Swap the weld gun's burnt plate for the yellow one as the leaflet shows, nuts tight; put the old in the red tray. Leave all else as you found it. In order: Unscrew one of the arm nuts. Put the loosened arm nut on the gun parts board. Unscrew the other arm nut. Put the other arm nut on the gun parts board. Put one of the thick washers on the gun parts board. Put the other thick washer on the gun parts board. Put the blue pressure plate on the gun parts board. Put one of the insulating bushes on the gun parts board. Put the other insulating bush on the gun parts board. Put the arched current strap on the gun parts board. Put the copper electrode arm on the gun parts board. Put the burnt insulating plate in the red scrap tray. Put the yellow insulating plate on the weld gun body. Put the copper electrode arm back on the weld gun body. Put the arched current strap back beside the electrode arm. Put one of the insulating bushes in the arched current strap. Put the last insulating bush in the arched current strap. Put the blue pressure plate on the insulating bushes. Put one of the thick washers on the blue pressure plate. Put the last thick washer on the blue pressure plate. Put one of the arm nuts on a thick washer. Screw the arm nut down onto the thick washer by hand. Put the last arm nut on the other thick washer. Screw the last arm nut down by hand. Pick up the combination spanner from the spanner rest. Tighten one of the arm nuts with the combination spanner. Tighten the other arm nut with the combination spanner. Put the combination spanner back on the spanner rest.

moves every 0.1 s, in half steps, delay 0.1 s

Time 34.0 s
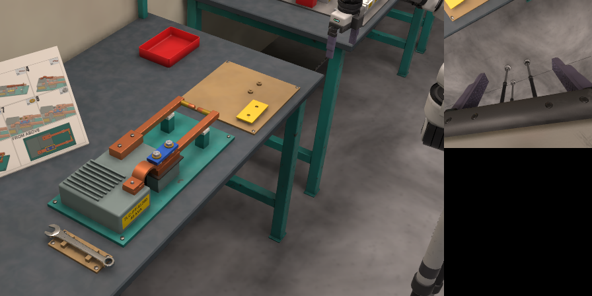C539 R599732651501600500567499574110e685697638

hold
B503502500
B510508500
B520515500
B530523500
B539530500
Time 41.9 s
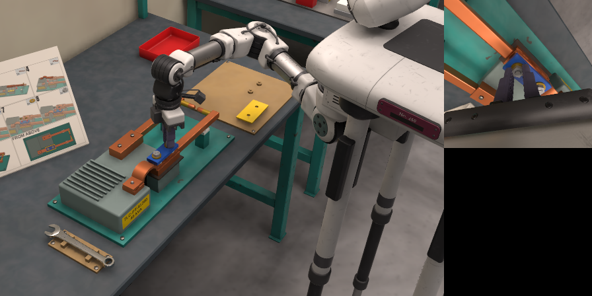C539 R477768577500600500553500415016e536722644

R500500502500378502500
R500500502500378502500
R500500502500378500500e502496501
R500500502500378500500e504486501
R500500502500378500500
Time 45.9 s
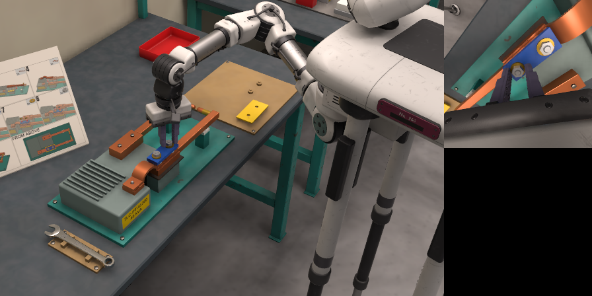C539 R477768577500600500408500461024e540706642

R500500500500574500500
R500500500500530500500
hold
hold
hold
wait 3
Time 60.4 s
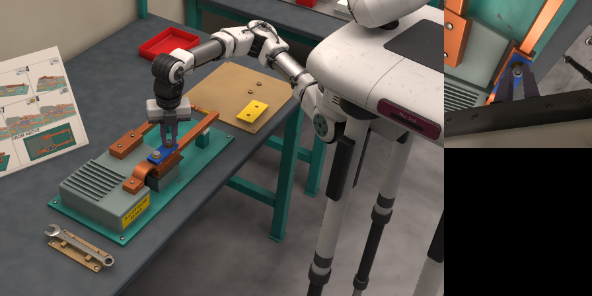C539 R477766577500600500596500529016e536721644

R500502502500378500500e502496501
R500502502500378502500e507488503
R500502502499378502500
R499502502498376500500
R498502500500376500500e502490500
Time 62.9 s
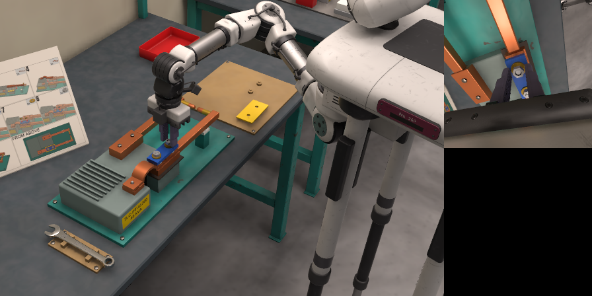C539 R477766577500600500571500430024e541706642

R500500500500622498500e500500500
R500500500500622500500
R500500500500624500500e499508502
R500500500500624500500e498504500
R500502500500622498500e500500500
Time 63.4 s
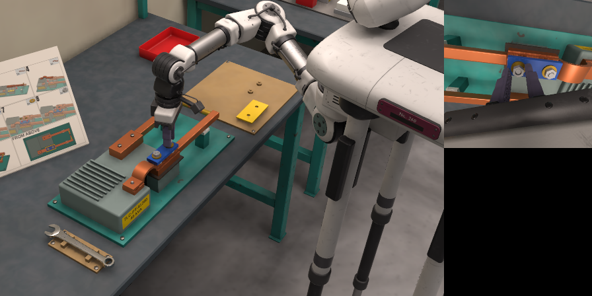C539 R477766577500600500470500405024e541705642

R500500500500622498500e500500500
R500500500500622500500e500496498
R500500500500622500500e498506500
R500500500500614498476e500502500
R500500500500574498500
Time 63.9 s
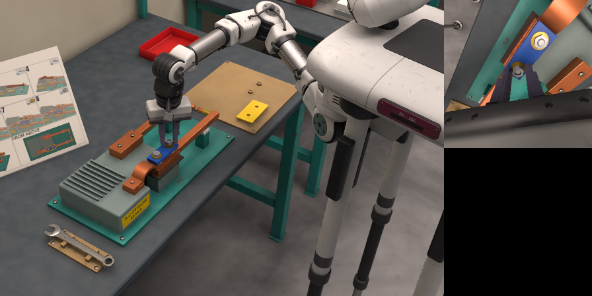C539 R477767577500600500402500482024e540706642

R498500500500530500500
R500500500
hold
hold
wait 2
R500500500500452500500
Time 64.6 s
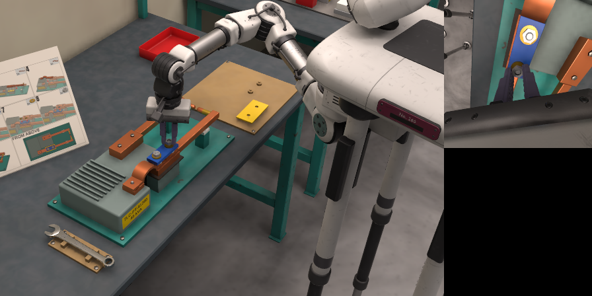C539 R477767577500600500400500505016e541705642

R500500500500404500500
R500500500500380500500
R500500500500378502500
R500500500500376502500e492540508
R500500500500376500500
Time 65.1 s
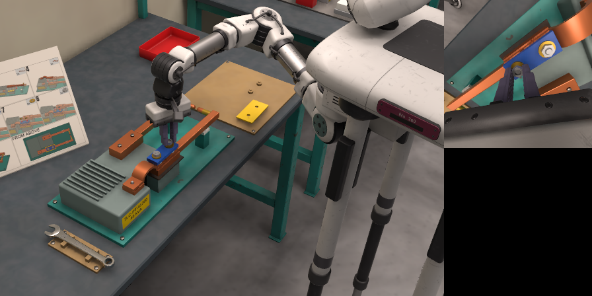C539 R477766577500600500424500435016e539711643

R500500500500378500500
R500500500498378500500
R502500500498378500500
R502500500500378500500
R502500500500378500500e496516501
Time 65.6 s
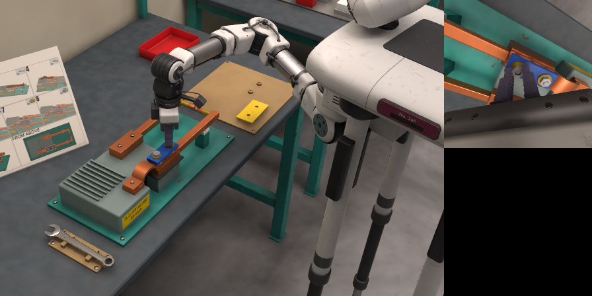C539 R477766577500600500523500403016e537719644

R500500502498378500500e502494500
R500500502498378500500
R500500502500378502500
R500500502500376502500e500502500
R500500502500376500500e504488501
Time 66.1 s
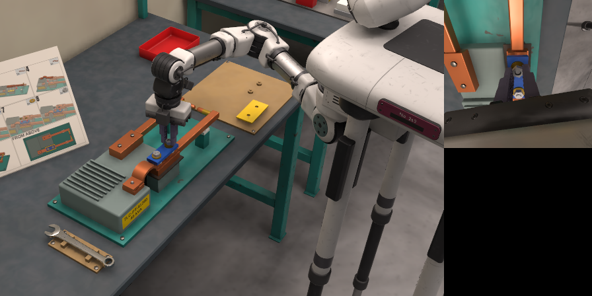C539 R477766577500600500597500475016e536722644

R500500502500378500500
R500500502500378502500
R500500502500378502500e502494500
R500500502500378500500
R500500500500378500500e500504502
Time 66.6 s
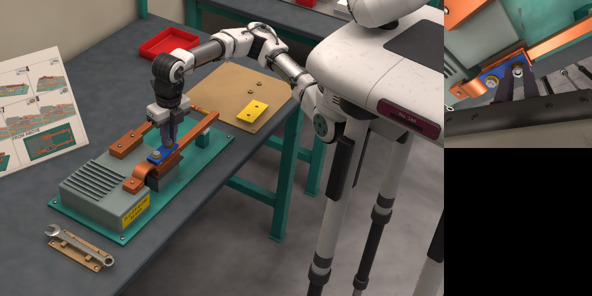C539 R477766577500600500566500575016e536722644

R500500500500378500500e500498500
R500500500500378500500e504486501
R500500500500386500510
R500500500500426500508
R500502500498470500500
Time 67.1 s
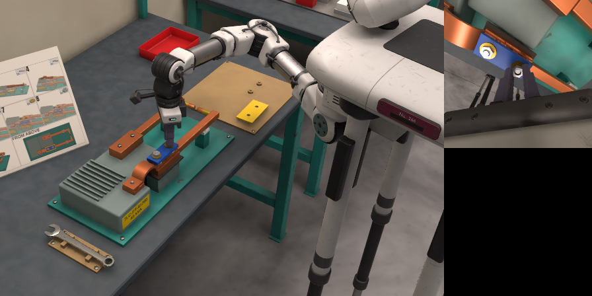C539 R477766577501600500466500594016e536721644

hold
R500502500500500500500
R500500500
R500498500500508500500
R500498500500548500500
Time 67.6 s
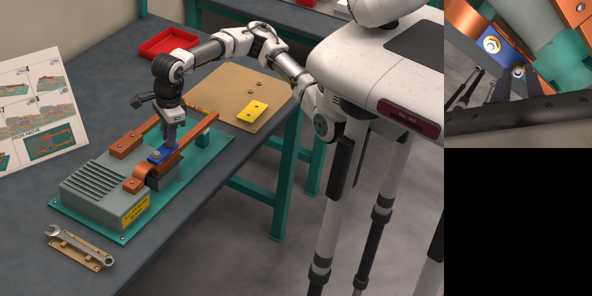C539 R477766577500600500454500589024e536722644

R500500500500592500500
R500500500500618500500
R500500500500622500500
R498500500500622500500
R500500500500622498500
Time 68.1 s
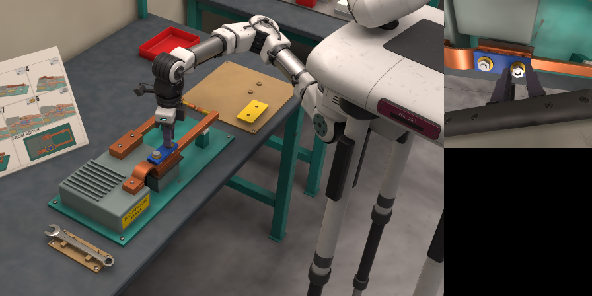C539 R477766577500600500528500596024e538717644

R500498500500624498500
R500500500500624500500
R500500500500622500500
R500500500500622500500
R500500500500622500500e504490499
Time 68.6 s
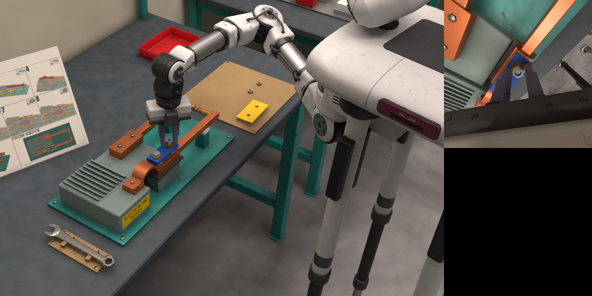C539 R477766577500600500598500520024e540708642

R500498500500622500500
R500500500500622500500e499510502
R498500500500622500500e499506502
R500500500498622500500e500498498
R500500500500622498500e500500500
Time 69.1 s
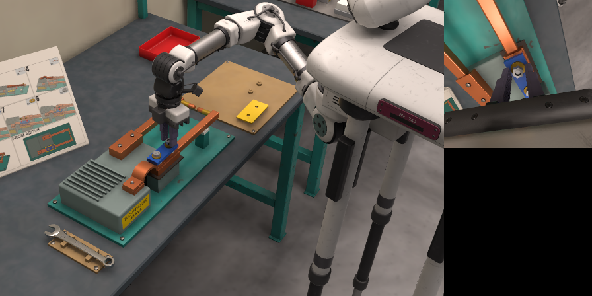C539 R477766577500600500563500422024e540707642

R500500500500622498500
R498500500500622500500e500500500
R500498500500624500500e500502502
R502500500500624500500e500500500
R500500500500622498500e498504500
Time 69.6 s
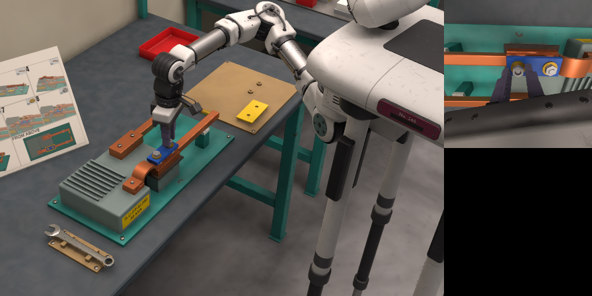C539 R477766577500600500460500408024e540706642

R500500500500622498500e500498498
R500500500500622500500e499508502
R500500500500614500476e500502500
R500500500500574500500
R500500500500530500500
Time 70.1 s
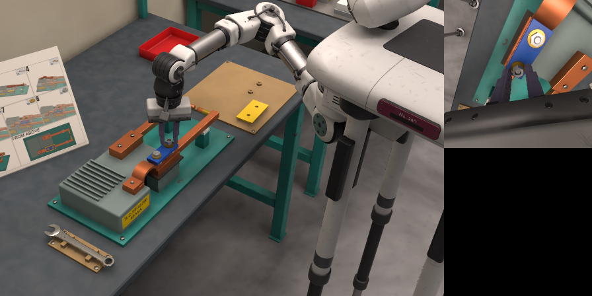C539 R477766577500600500400500491024e540706642

hold
hold
hold
R500500500500492500500
R500500500500452500500
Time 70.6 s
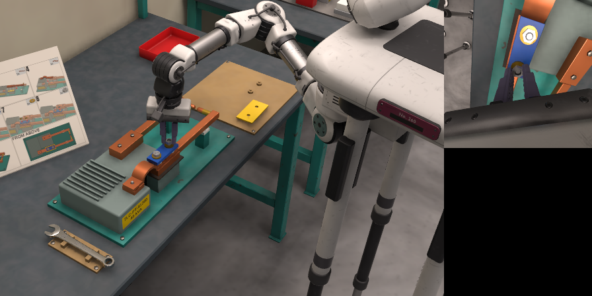C539 R477766577500600500400500504016e541705642

R500500500500408500500
R500500500500382500500
R500502500500378500500
R500502500500378500500e489540507
R500502500500378500500
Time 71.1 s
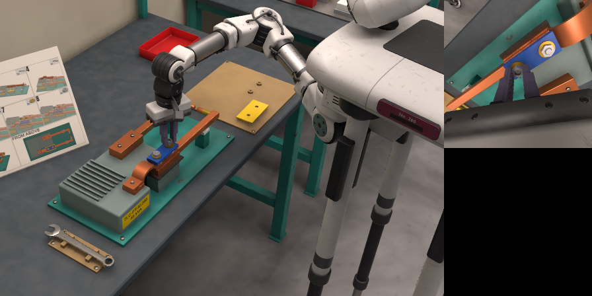C539 R477766577500600500425500434016e539711643

R500502500500378500500
R500502500500378502500
R500502500500376502500
R500502500500376500500
R500502500500378500500e500506502
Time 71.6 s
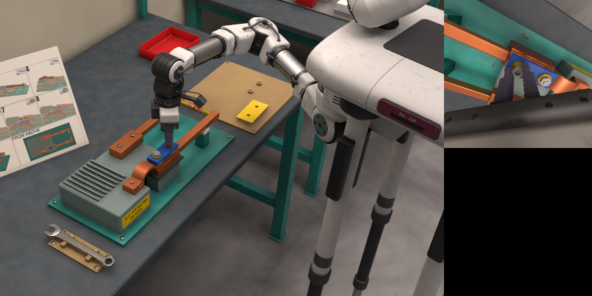C539 R477766577500600500523500403016e537719644

R500502500498378500500e505496503
R500502500498378500500
R500502500500378500500
R500502500500378500500e502496501
R500502500498378500500
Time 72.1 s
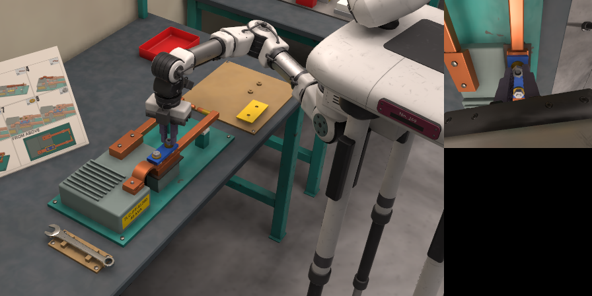C539 R477766577500600500597500476016e536722644

R500502502500378500500
R500502500500376502500e502500501
R500502500499376502500e506486501
R500502500500378500500
R500502500500378500500
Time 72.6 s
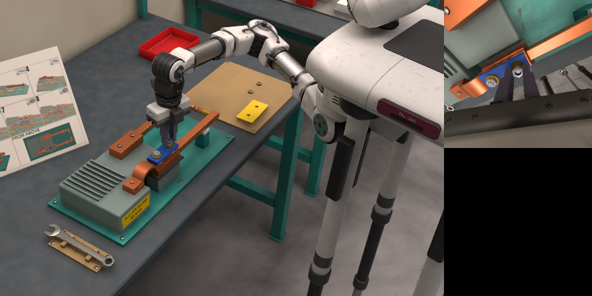C539 R477766577500600500566500575016e537720644

R500502500500378500500e500498500
R500502500500378500500e505492503
R500502500500386500510
R500502500500424500508
hold
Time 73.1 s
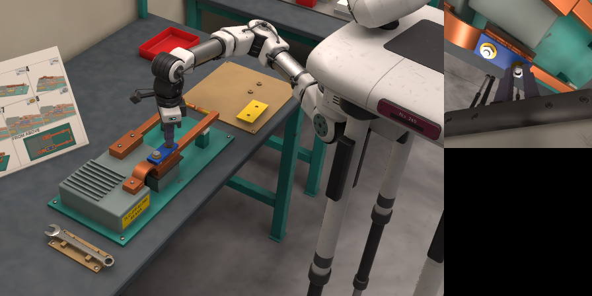C539 R477766577500600500466500594016e536721644

hold
hold
hold
hold
hold
R500500500500538500500
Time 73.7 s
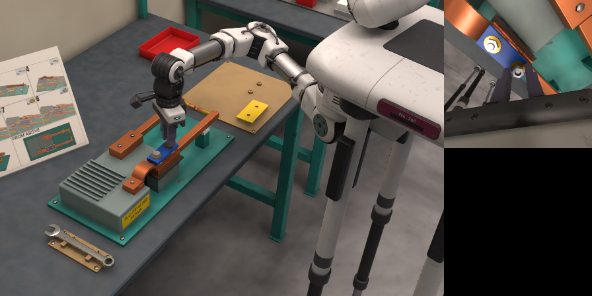C539 R477766577500600500454500589024e536722644

R500500500500578500500
R500498500500596500500
R500498500500598500500
R500500500500598500500
R500500500500592500476
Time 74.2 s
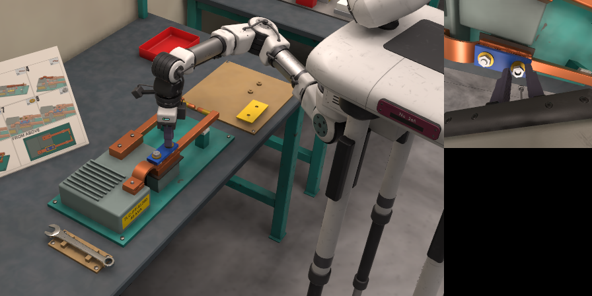C539 R477766577500600500513500599024e537718644

R500500500500558500500
R500500500500524500500
hold
hold
hold
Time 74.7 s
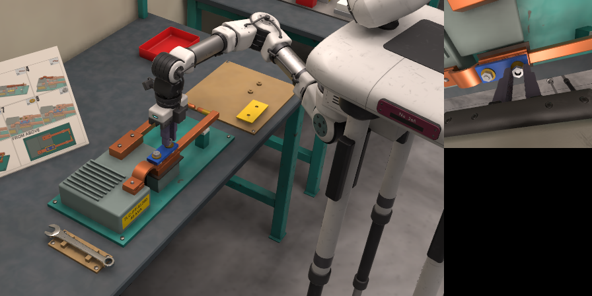C539 R477766577500600500554500584017e538715643

R500500500500492500500
R500500500500452500500
R500500500498418500500
R500500500498434500500
R500500502500472500500
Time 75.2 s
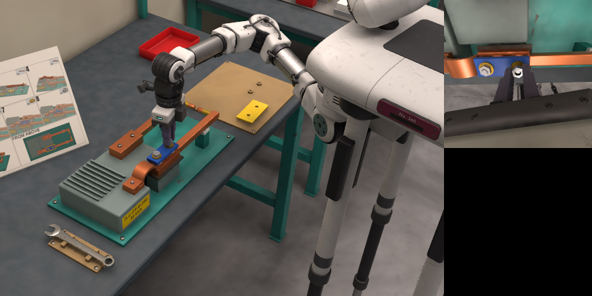C539 R477766577500600500527500596016e537717644

hold
hold
R500492500
R500482502500502500500
R510474518500514500500
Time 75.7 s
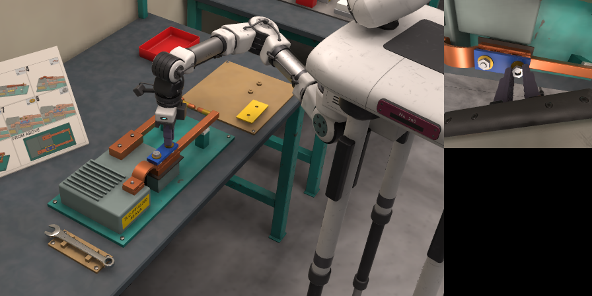C539 R477765577500600500515500599016e537718644

R522474542500528500500
R537484569500546500500
R546498590500558498500
R550506599500564498500
R553508601500566498500
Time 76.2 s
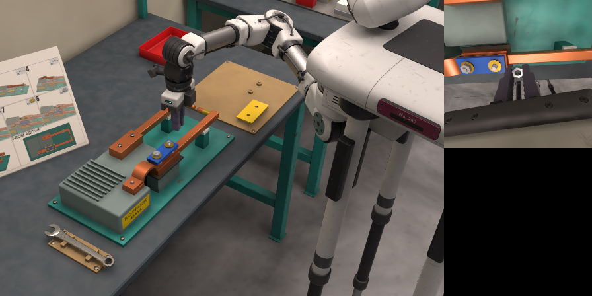C539 R484761590500600500543500590016e550715650

R552508599502566500500
R552508599502566500500
R552506599500566500500
R553506601500566498500
R551506601500566498500
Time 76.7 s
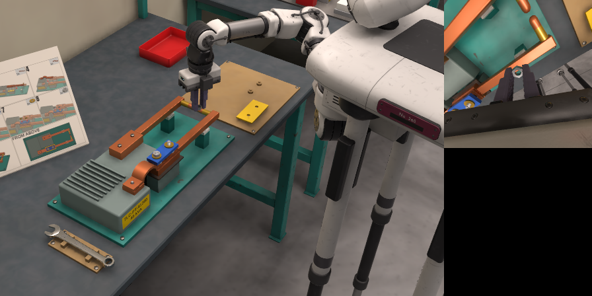C539 R497763616500600500586501550016e577715657

R551508601502566500500
R552514599502568500500
R551522595502572500500
R545546584500578498500
R535568570500584500500
